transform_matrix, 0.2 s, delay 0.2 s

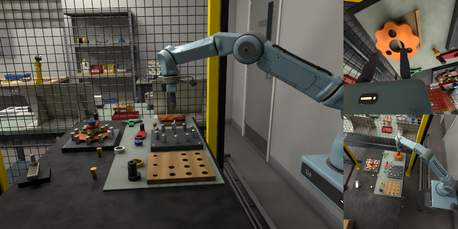R 625 -327 76, -7 11 -99, 11 99 10, 51. Base. Camera 685 693 318, -5 -96 -27, -100 6 -3
matrix: -0.991 0.114 -0.068 0.625 0.106 0.989 0.106 -0.327 0.080 0.098 -0.992 0.076; gripper: 0.051
base: 0.000 0.000 0.000

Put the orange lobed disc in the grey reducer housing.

matrix: -0.964 0.266 -0.004 0.632 0.260 0.945 0.198 -0.358 0.056 0.190 -0.980 0.042; gripper: 0.056
